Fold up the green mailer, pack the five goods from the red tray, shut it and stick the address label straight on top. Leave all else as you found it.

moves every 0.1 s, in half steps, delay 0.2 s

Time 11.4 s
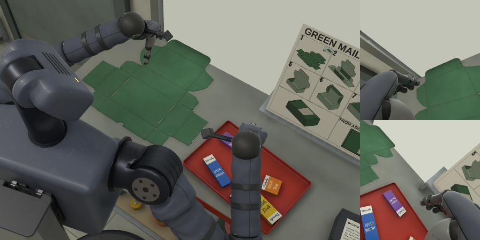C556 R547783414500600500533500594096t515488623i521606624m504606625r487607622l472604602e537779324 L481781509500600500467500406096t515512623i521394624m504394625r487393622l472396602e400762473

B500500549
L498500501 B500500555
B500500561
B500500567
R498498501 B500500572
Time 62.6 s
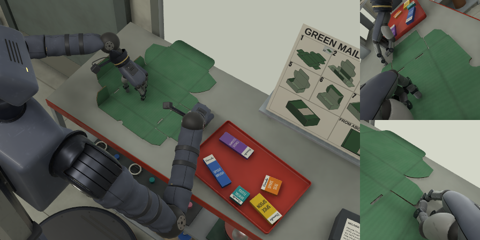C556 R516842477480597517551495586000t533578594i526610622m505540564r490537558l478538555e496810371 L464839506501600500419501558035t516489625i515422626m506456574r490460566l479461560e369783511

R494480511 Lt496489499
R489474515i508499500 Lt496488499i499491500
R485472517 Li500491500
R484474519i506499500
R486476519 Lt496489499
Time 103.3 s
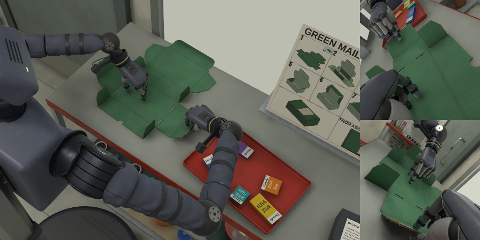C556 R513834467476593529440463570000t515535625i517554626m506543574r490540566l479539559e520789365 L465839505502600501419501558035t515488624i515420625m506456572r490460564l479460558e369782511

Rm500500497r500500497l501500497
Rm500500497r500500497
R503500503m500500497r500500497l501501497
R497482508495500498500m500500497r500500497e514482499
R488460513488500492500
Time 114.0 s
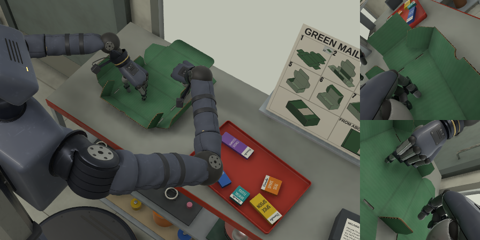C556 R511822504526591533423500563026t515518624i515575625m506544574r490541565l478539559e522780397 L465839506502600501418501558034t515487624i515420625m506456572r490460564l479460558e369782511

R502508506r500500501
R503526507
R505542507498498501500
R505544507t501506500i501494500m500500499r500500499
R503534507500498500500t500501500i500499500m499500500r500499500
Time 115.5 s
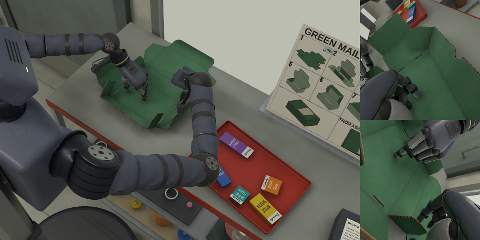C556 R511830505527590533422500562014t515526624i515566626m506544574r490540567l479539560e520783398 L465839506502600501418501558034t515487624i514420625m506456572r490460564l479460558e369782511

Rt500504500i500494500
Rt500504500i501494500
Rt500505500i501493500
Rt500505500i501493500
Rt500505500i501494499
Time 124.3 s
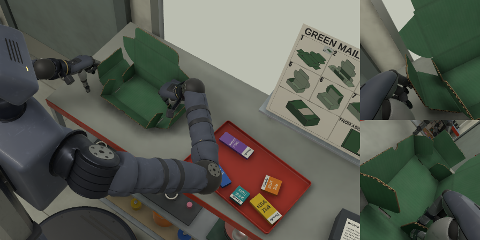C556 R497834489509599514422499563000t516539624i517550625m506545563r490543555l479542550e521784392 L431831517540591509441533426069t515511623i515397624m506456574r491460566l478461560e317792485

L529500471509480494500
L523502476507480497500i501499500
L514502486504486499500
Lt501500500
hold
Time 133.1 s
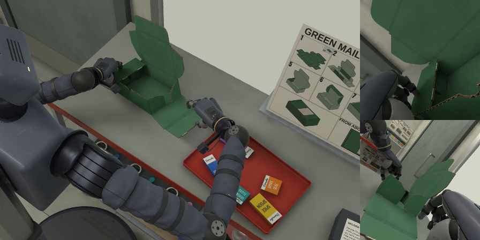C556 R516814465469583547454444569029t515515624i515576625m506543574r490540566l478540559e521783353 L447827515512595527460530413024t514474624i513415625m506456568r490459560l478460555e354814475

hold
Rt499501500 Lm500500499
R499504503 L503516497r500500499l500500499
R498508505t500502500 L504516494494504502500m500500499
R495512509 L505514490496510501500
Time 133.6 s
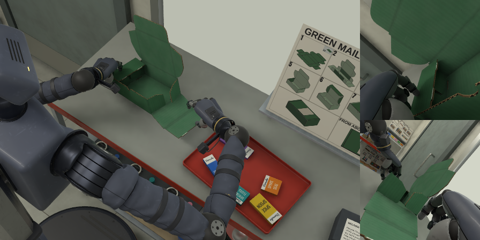C556 R516814465469583547454444569029t515515625i515575625m506543574r490540566l478539560e521783353 L447827515512595527460530413024t514474624i513415625m506456567r490458560l479459554e354814475

R495516509 L506514489499512503500
R497516508 L508516488499512503500m500500499r500499499
R500514506 L510516487498514501500e487492510
R500512506t500502500 L508518488496516501500l500500499
R500510506 L506518489495516504500m500499499r500500499
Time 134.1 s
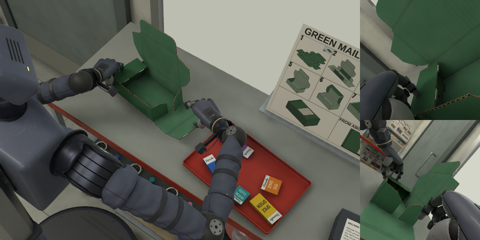C556 R514817466469583547454444569027t515517625i515575625m506543574r490540566l478539560e520785355 L449827513516594529455533417023t514474624i513416625m506456566r490458559l478459553e353814475

R500510506t500501500 L503520492493516505500i504520498l500499499
R500506504 L503522492493516505500t501495499i503517499m500499498r500499498l500499499
R499504503 L503522492493512505500t501498499i503514499
L503524492492510507500t501500500i503512500
L504524494t501502500i503511500m500501501r500500501
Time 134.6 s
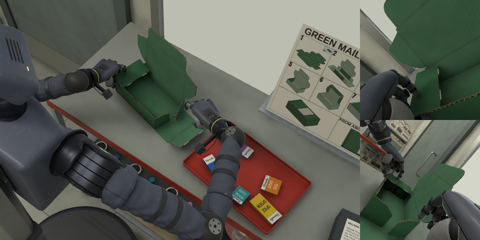C556 R514819467469583547454444569026t515518625i515575625m506543574r490540566l478539560e520786356 L450826511520594528444535424021t514472624i513417625m506455564r490457557l478458552e349811478

Lt501499500i503512500m500501502r500501502l501501501
Li503513499
Lt502495499i503515499m500500502l501501502
Lt502494499i503516499r500500501
Lt502493498i503517499
Lt502492499i503518499
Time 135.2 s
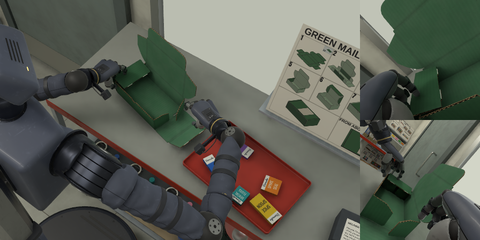C556 R514819467469583547454444569026t515518625i515575625m506543574r490540566l478539560e520786356 L450826511520594527442534426025t514476624i513416625m506456565r490458558l479459553e348811479

R503500501 Lt502492499i503519499m500500499r500500499l500500499
Lt502492499
L503524497l500499499
R501502504 Lt502495499i504518499m500500499r500499499l500499499
Lt501498499i503515499m500499498r499499498l500499499
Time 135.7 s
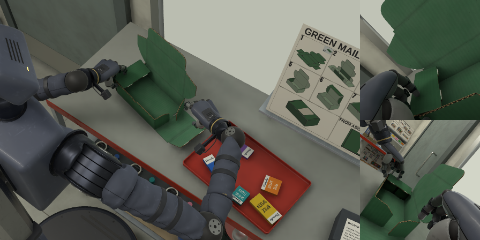C556 R514818467469583547454444569026t515518625i515575625m506543574r490540566l478539560e520786355 L450826511520594527442534426022t514473624i513417625m506456566r490458558l478459553e348811479

R502504499t500503500i500498500 Lt502501500i503512500
R510510470501506502500t500505500i500490500 Lt502502500i503510500m500500501r500501500
R520518436503514501500t500508500i500489501 Lt502500500i503511500r500501502l501501501
R531534425503514503500t500512500i501489500 L501524497t502495499i503515499r500500501
R539550440503508503500t500512500i501492500e479502459 Lt502489498i504520498m500500499
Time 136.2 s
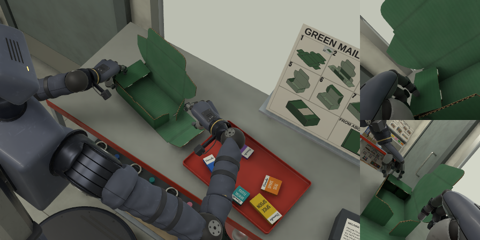C556 R514819465470583547456444570022t515521625i515573625m506543574r490540566l478539560e519786352 L450826511520594527442534426025t514475624i513417625m506455564r490457557l478458552e348811479

R531572469503504503500t500510500i501493500e478524494 Lt502488498i504522498r500499499l500499499
R515584494503500503500t500505500i500495500e475542518 Li504523498r500500499
R499560509503500503500t500503499i500496499e481538523 Lt502491498
R491520516505500502500t500507497i501492497m500500499l501500499e490520513 Lt501495498i503519498r500500499
R489496515506500504500t500500499i501495498 Lt501498499i503515499m500500499
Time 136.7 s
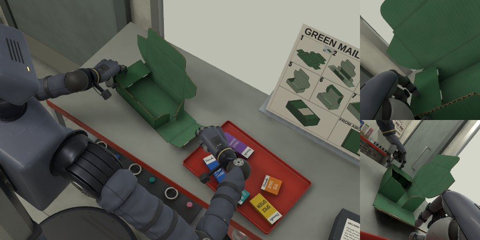C556 R521834452472580553462440571001t515535625i516559626m506543574r490540566l478539560e513789344 L450826511520594527442534426020t515471623i513417625m506455564r490457557l478458552e348811479

R491478516509500505500t500496501i500502500 Lt501501500i503513500
R490468519509500505500t500493502i499507502m500500501l500500501 Lt501503501i503511500
R487466522506500504500t499491502i498509502 Li503510500m500500502r500500501l501501501
R484468524505500502500t499492501i498511501 Lt501498500i503513500
R480474525505500502500t500496500i499507500 Lt501492498i503518498m500500501
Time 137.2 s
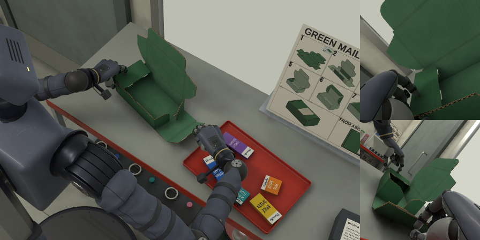C556 R518831456469575558464434566000t516537623i516556624m506543574r490540566l479539559e511792346 L450826511520594527442534426023t514474623i513417625m506455563r490457557l478458552e348811479

R477482528506500504500t500491500i499514500 Lt502488497i504522498m500500499r500500499
R475488529506500504500t500491500i499514500 Lt502487497i504523497l500499499
R482494520i500513499 Lt502490498i504522498m500500498
Ri500509499 Lt501494499i503519499r500499499
R500502504i500505500 Lt501497499i503516499l500500499
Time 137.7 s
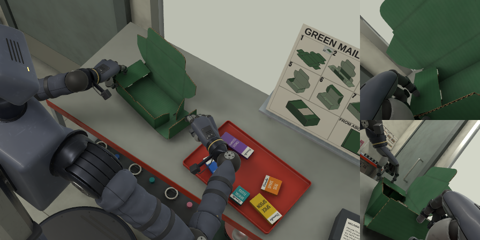C556 R512825462467571562466430563017t515525624i515572625m507543575r490540566l479539560e510794348 L450826511520594527442534426020t515471623i513417625m506455564r490458557l479459552e348811479

Ri500497501 Lt501500500i503514499
Ri500493501 Lt501502500i503512499
Li503511500m500500502r500501501l500500501
Ri500496500
Rt501501500 Lt501496500i503515500
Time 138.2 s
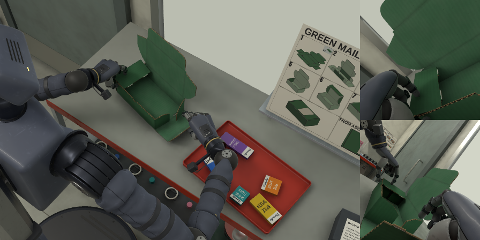C556 R511824463467571562466430563024t515521624i515576625m506543575r490540566l479539560e510795348 L450826511520594527442534426022t515473623i513417625m506455563r490457556l478458551e348811479

Lt501491498i503520498
Lt502486497i504525497m500500499r500500499
R498510505495498498500t500505500i500495500 Lt502486497i504526497
R485524512484494491500 Lt502490498i504523498r499499499l501500499
R485528512475494486500t500499500i500495500e534470515 Lt501496499i503518499m500500499
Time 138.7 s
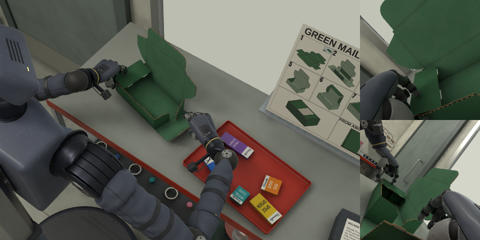C556 R511824463467571562466430563022t515521624i515573625m506543574r490540566l479539560e510795348 L450826511520594527442534426021t515472623i513417625m506455564r490458557l478458552e348811479

R497520503471496486500t500498500i500495500 Lt501499500i503514499
R509512494473498487500i500495500 Lt501501500i503511499
R510508494479500489500i500495500 Lt501502501i503509500m500500501r500500501l500500501
R510506494484502491500i500494500 Lt500503500i502508500m500500502r500501502l500501502
R507502497491500493500i500494500 Lt501502500i502507500m500501504r500501503l501501503
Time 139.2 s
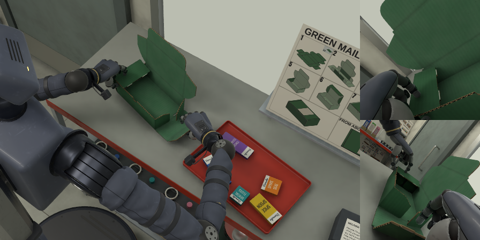C556 R509830463473585545457448573017t515522625i515565626m507543574r490540566l479539560e517787351 L450826511520594527442534426020t515472623i513419625m506455563r489457556l478458551e348811479

R504500500494500496500i501494500 Lt501502500m500501504r500501503l501501503
R502496506492500497500i501494500 Lt501499500i502509500m500501504r500501503l501501503
R496488512489500494500i501494500 Lt501494499i502513499m500500502l500500501
R489476521482500492500i500494500 Lt501488498i503518499m500499499r500500499l500500499
R481468529476500488500t501507499i501496498m500500499l500500499 Lt502486497i504520498m500500497r500499497l500499498
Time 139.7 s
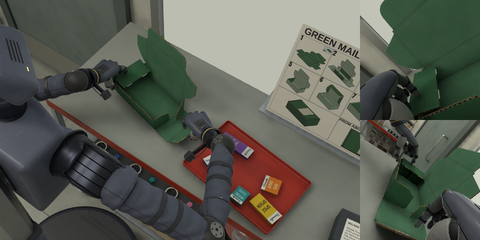C556 R511830461479591536454458578013t515522625i516557626m507543574r490540566l479539560e521783351 L450826510520594527442533426025t514477624i513418625m506457568r490458560l479460555e348811479

R475466536473500485500t501513498i502491496m500500497r500500498l500501498 Lt502488497m500500497l501499498
R469468540473500485500t501519496i502488494r500500497l501500497 Lt501494499i503516499m500500497r500499497l500499498
R466472546471500486500t501516496i501491495m500500497l501500497 Lt501499500i503513499l500499498
R472478539476500488500t501517496i501494497m500500497r500500497l501500497 Lt501502501i502511500m500499498
R485488523489500494500t503519495i502490495m500500497r500500497 Lt501503500i502509500m500499500r500500501l501500500
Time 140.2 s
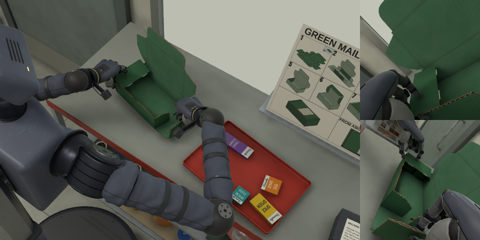C556 R505822468490598517450481585000t515529624i518543623m507543572r490540564l479539558e527777362 L450826511520594527442534426019t514471623i513419625m506456565r490458558l478459553e348811479

R497498508497500499500i502487494m500500497l500500498 Lt501503500i502508500m500500502r500501502l501501502
Rt504517495i503486493m500500497r500500497l500500498 Lt501502500i502508500m500501504r500501503l501501503
Rm500500497l500500498 Lt502498500i503510500m500501504r500501503
Lt502493499i503514499m500500502
Rm500500497r499501498l500501498 Lt503486497i504520498m500500499r500500499
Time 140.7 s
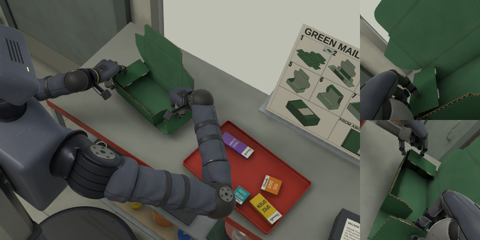C556 R502819471497600506450494586000t514530624i518545623m507543567r491540560l479539554e528776371 L450826511520594527442533426026t514477624i513417625m506456566r490458559l479459553e348811479

Lt503483496i504524497m500500497r500499498l500500498
Lr500499497
Ri502487494m500501499r500501499l500501499 Lt501493499i503520498m500500497
Lt501498500i503515499m500499498r500499498l500499498
R501504502t505519494i503485492m500501499r500502499l500501499 Lt501500500i503512499r500499498
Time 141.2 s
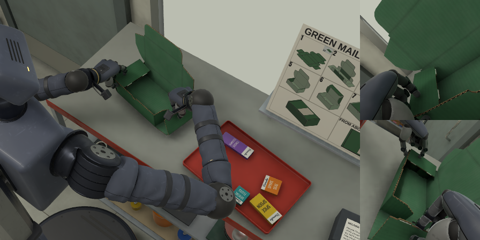C556 R502819471497600506450494586000t514530624i518544623m507543564r490541557l479540552e528776371 L450826511520594527442534426018t515471623i513419625m506456565r490458559l478459553e348811479

R508514493504500505500t505521493i503483491 Lt501502500i503510500r500500499l500499500
R517524483509498505500t505522493 Lt501503500i503509500m500500502r500501501l501500501
R525532475511498506500i503485492 Lt500502501i502508501m500501503r500501503l501501502
R530536473512500508500 Li502509500m500501504r500501503l501501503
R528536474513500510500 Lt501494499i503514499m500500502l500501502
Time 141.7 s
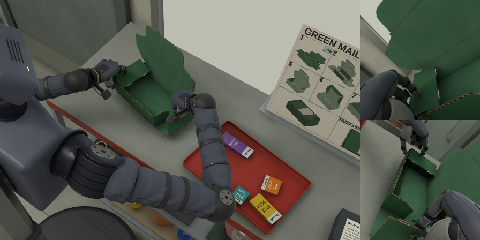C556 R504822470496600508449491586000t514531624i518544623m507545563r490543556l478542551e528776368 L450826511520594527442534426023t515475623i513418625m506455564r490458557l478458552e348811479

R522530479512500508500t503515496i502489495e494498464 Lt501488497i503519498m500500499r500500499l500500499
R513518489t500504499i500497499 Lm500500497r500499498
R507508495t500499500i500501501 L501524502m500500497r500499497
R503502501t500499499i500503501 Lt500494499i503517499m500499498l500499498
R501498504t500502499i500502500 L500524500t500498500i503514499m500499498
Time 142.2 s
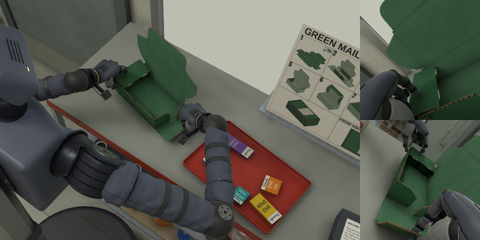C556 R509829463489598518450479584000t515530624i518543623m507545563r490543556l478542551e526777358 L450826510520594527442534426021t515473623i513418625m506456566r490458558l478459553e348811479

R500494504t500501499i499503501 Lt500500501i503511500m500499499
R500486504500504500500t500497500i498508502m500500501 Lt500502500i503510500m500500501r500500501l501500501
R500466506497518499500t501489500i497526502m500499505r500498503l500499501 Lt500502500i502508500m500501503r500500502l501501502
R499450509495530498500t501496500i497521501m500499506r500498506l501498505 Lt500502500m500501504r500501503l501501503
R497460510496536500500t501493500i498519499m500500506r500500505l500499504 Li502508500m500501504r500501503l500501503
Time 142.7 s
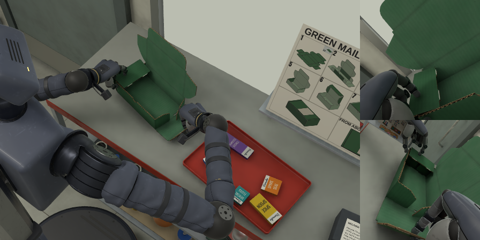C556 R509827463489598518451479585002t514527624i518544623m507545563r490543556l478542551e527776358 L450826511520594527442534426023t515474624i513418625m506455563r490458557l478458551e348811479

R495478510496538500500t500494500i499511500m500500502r500500503l501498504 Lt501495500i503512500m500500502
R494494511496540500500t500496500m500500502r500500502l500499504 Lt501490498i503517499m500500499r499500499l500500499
R493500514498540501500t500501500m500500502r500500502l501499504 Lt501487497i503520498m500500497r499499498
R493500514498538501500t500504500r500500502l500501503 Li503519498r500499497l501499498
R493500514498538501500t500505500m500500502r500500502l500500501 Lt501493499i503517499m500500497l500499498
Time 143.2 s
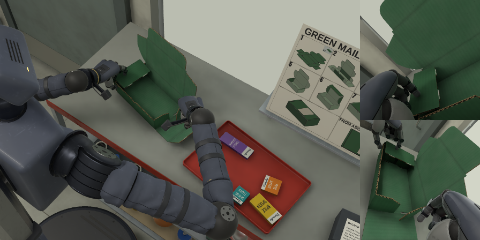C556 R508818465497599516480483597026t515516624i515571625m507544569r490541562l479539556e528772356 L450826510520594527442534426024t515476624i513418625m506456568r490459560l478460555e348811479

R493500516500538500500m500500502r500500502l500500501 Lt501498500i503514499m500499498r500499498
R495502515500540500500m500500502 Lt500501501i502511500
R495500515498540501500m500500502r500499501 Lt500502500i502509500m500500501r499500500
R494500513499538503500i500501500r500499501 Lt500502500i502508500m500500503r500501502l501501502
R494502513501536504500 Lt500502500i502508500m500501504r500501503l501501503
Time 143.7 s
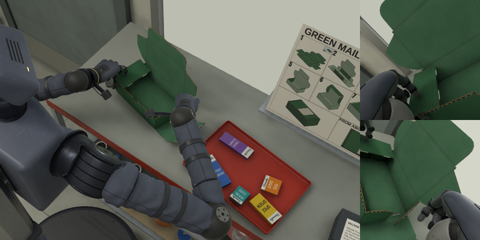C556 R506818468502599516515483597021t515521624i515572625m507544573r490541565l478539560e524781360 L450826511520594527442534426021t515473624i513419625m506455563r490457557l478459552e348811479

R494506513505536507500t500499500 Li502507500m500500504r500501503l501501503
R495506515506538509500 Lt501496500i503512500
R494508513506538509500 Lt501491498i503516499m500500499r500500499l500500499
R494510511506536509500 Lt501490498i503518499m500500497r500499498l500499498
R495510510506536510500 Li503517499r500499497
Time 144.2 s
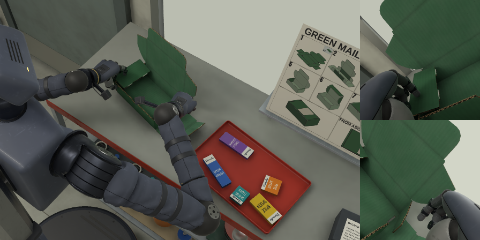C556 R504818471502598518549483586022t515521624i515573625m507544574r490540566l478539560e518791366 L450826510520594527442534426025t514477624i513418625m506456568r490459560l479460555e348811479

R497514510506536510500 Lt501494499i503516499m500500497l500499498
R498522507506534509500 Lt501496499i503514499r500499498
R498544507504526505500 Lt501498500i503511500m500499498
R499558509501518504500e475520501 Lt501500500i503510500m500499500r500500501
R500542506 Lt500501500i502508500m500500502r500501502l501501502
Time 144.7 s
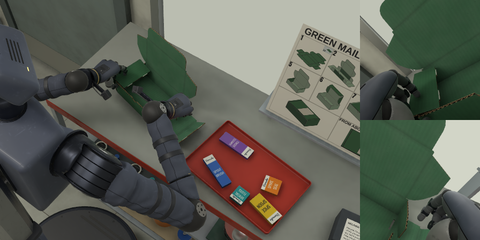C556 R502821473500597524576484564022t515521624i515573625m507544574r490540566l478539560e509801372 L450826511520594527442534426021t515474623i513418625m506456564r490458557l478459552e348811479

Lt500501500i502508500m500501504r500501503
R503504503500500500500 Li502509500m500501504r500501503l501501503
Lt501494499i503513499m500500502r500500501l500500501
R501502504501498502500t500496500i500504500 Lt501490498i503517498m500500498r500500499l500499499
R496504512497492503500 Lt501489498i503519498r500499497
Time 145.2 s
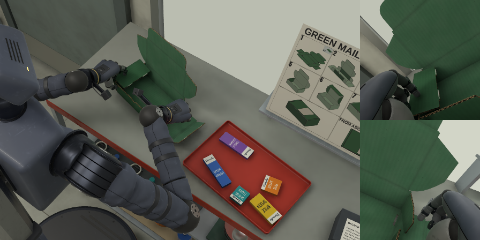C556 R502829474501597525581485557022t515521624i515573625m507544574r490540566l478539560e506803372 L450826510520594527442534426025t514477624i513418625m506456567r490458560l479460554e348811479

R493506520497486503500t500501500i500499500 Li503518499m500500497l500499498
R486504525500484500500t501510499i501490499m500500499r500500499l500500499 Lt501494499i503516499m500499498r500499498l500499498
R479504523503486497500t500505500i500496500m499500500r499500500l501500500 Lt501498500i503513500m500499498r500499498
R476504527503488497500t500504500i500497500r499500500 Lt501500500i503510500r500500499
R478504530500488500500t500505499i500496499r500500499l501500500 Lt500501500i502509500m500500501r500501501l501501501
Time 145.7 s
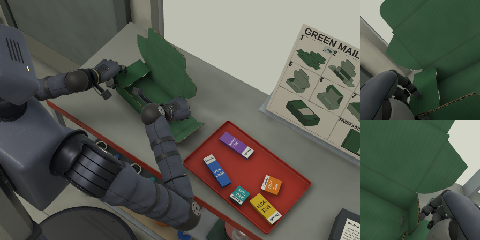C556 R500829477498597524576486564022t515521624i515572625m507544574r490540566l478539560e507803374 L451826511520594527442534426020t515473623i513419625m506456564r490457557l478458552e348811479

R478504532497490503500t500503500i500497500r501500500 Lt500502500i502508500m500501503r500501503l501501502
R482504531495496504500t500495500i500504500 Li502508500m500501504r500501503l501501503
R486502531495502504500t500484501i499515501r500500501 Lt501499500i503509500m500501504r500501503l500501503
R489502528496504506500t501492501i500506501 Lt501494499i503513499m500500501r500500501l500501501
R492502523496506506500t501487500i500511500 Lt501490498i503517498m500499498r500499498l500500499
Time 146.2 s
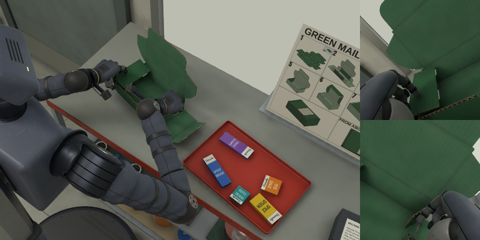C556 R493830483496597523570487570015t515526624i515569625m506543574r490540566l479539559e505804380 L450826510520594527442534426025t514477624i513418625m506456566r490458559l479459553e348811479

R496504517t501494500i500504500 Lt501489498i503518499m500500497l500499498
R496504512497504503500t501484499i500514499 Lm500500497r499499497l501499498
R499502509t501492500i500507500 Lt501493499i503516499m500499497l500499498
R501502508t500486499i500514499 Lt501497499i503513499m500499498r500499498
Rt500482498i500519498 Lt501499500i503511500r500500499
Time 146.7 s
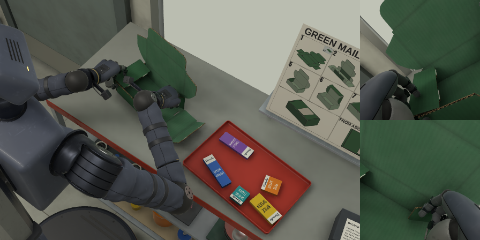C556 R490830488493598520573492568039t515509624i515583625m506544574r490540566l479539559e502806387 L450826510520594527442534426021t515473623i513418625m506456565r490458558l478459553e348811479

Rt500482497i500519497 Lt501501500i503509500m500501502r500500501l501500501
Rt500487497i501513497 Lt501501500m500501503r500501502l501501502
Rt500493498 Lt500499500m500501504r500501503
R503500501t500504501i500497500 Lt500494499i502514499m500500502r500501501
R505500496501498497500t500515501i500487500 Lt501491499i503516499m500499499r500500499l500500499
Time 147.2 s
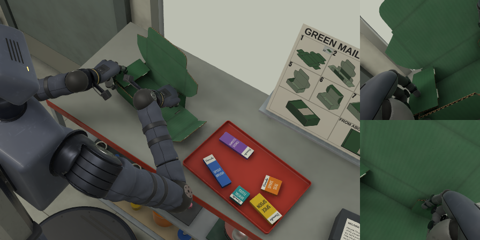C556 R490830489492598520574492567066t515492623i515601625m506544574r490540566l479539559e501806388 L450826510520594527442534426024t515476624i514418625m506456565r490458558l479459553e348811479

R510498487503494497500t499515501i499485501e517492478 Lt501492498m500500497r500499498l500499498
R515500479505492496500t500512500i500486500 Lm500500497r500499498
R520500475504494494500t500511500i500487500 Lt501495499i502514499m500500498r500499498
R523502472504498494500t500512500i500488500 Lt501497499i502513499
R523502472505502496500t500511500i500495500 Lt500497500
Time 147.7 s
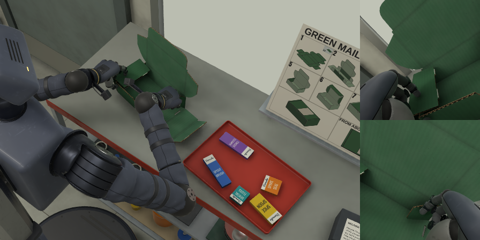C556 R492829486494597522571489570043t515507624i515586625m506544574r490540566l479539559e504804384 L450826510521594527442534426022t515474623i514418625m506456564r490458557l478459552e348811479

R525502471502506499500t500508500i500495500 Lt500498500i502512500
R525500471499510503500t500501500 Lm500500501r500500501
R522490474497510503500t500496500i500502500 Ll500500501
R520482479495508504500 Lt500498500i502511500
R512486491 Lm500500502r500501501
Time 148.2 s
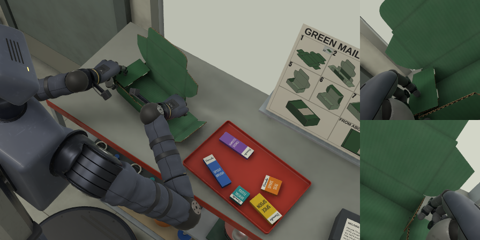C556 R498829478497597525573485567023t515520625i515574625m506544574r490540566l479539559e507803374 L451826510520594527442534426023t515475624i513418625m506455564r490457556l478458551e348811479

Rt500499500 Lt501499500i502510500r500501501l501501501
Lr500501502
R501502504 Lm500500501l501501502
R503500503499498498500t500501500 Lt500499500i502509500m500501502
R509492496498484494500 Lr500500501
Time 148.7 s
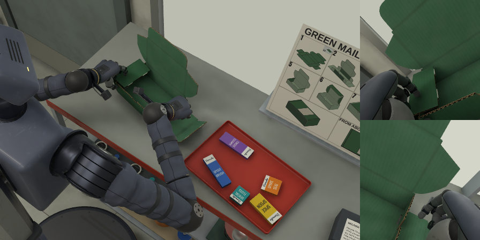C556 R501826474496597523575488565030t515516625i515577625m506544574r490540566l479539559e508802372 L450826510520594527442534426024t515475624i513418625m506456566r490458559l479459553e348811479

R516484492496472489500t500502500i500499500e535464475
R517482489497466486500t500506499i500494499m500500499r500500499e540458469 Li502510500
R516484487496466484500t500501500i499500500m500500501r500501500e534460467
R516488485496466484500t500506500i500495500m501500500r500500499e531460464
R518490486497466486500t500499500i500501500m500500501r500500501
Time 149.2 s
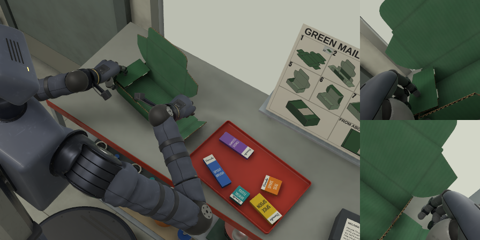C556 R504822472501598521559483579025t515519624i515574625m506544573r490540566l479539559e514796368 L451826510520594527442534426024t515476624i513418625m506457568r490458560l479460554e348811479

R521496487497466488500
R521500487501464491500
R521504483504464494500
R521504481506464498500
R520506479506462500500 Li502509500
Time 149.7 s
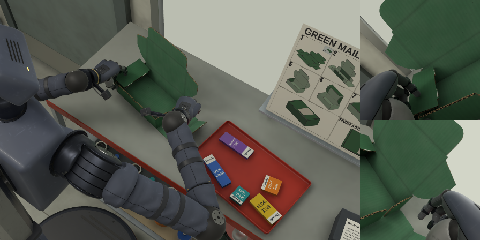C556 R508820468506598521529478593025t515519624i515575625m506543574r490540566l479539559e522784359 L451826510520594527442534426024t515476624i513418625m506457568r490458560l479460554e348811479

R522504480507462502500
R522504480505464502500
R522504480505464502500 Li502510500
R521506483506466500500
R519506484506468500500i500499500
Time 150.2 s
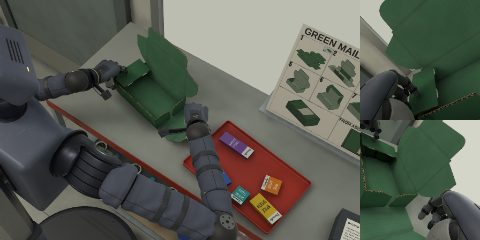C556 R513821462498596527495473596026t515519624i515575625m506543574r490540566l479539559e527769348 L451826510520594527442534426024t515476624i513418625m506457568r490458560l479460554e348811479

R516510487504466500500t500504500i500497500r500500499
R515512490503464503500t500501500i500500501e494520500
R512520491503462503500t500503500i500498500
R512526491505462502500t500498500i499500500 Lt500498499i502511499
R498540507508470503500i500499500 Lm500499499
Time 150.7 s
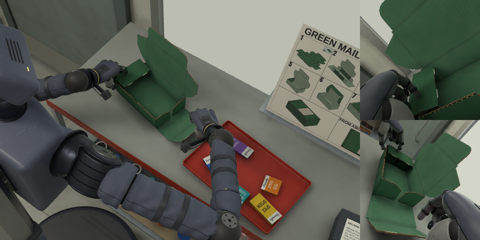C556 R518823457488595530466468589023t515521624i515575625m506543574r490540566l479539559e528764347 L451826510520594527442534426024t515476624i513418625m506457568r490458560l479460554e348811479

R479556530508482503500t500498500
R476548531505492502500 Lt501496499i503513499r500500499l500500499
R490522517 Lt501493499i503516499m500500498r499499498l500499498
R500506504 Lt501492499m500500497r499499497
Rt500501500i500498500 Lt501493499i502515499l500499498
